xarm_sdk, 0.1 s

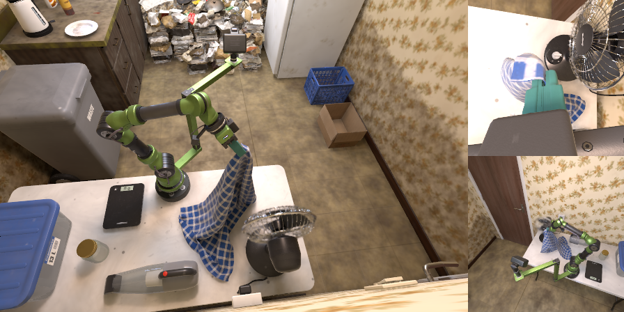R 299 138 1190, 57 22 -79, 75 -52 41, 2. Camera 534 -223 1819, -32 44 -84, 78 62 3
arm.set_servo_cartesian([298.8, 137.9, 1189.8, 152.8, -27.3, 68.8])
arm.set_gripper_position(18)

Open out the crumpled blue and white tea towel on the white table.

arm.set_servo_cartesian([298.7, 137.9, 1189.9, 152.7, -27.3, 68.9])
arm.set_gripper_position(2)
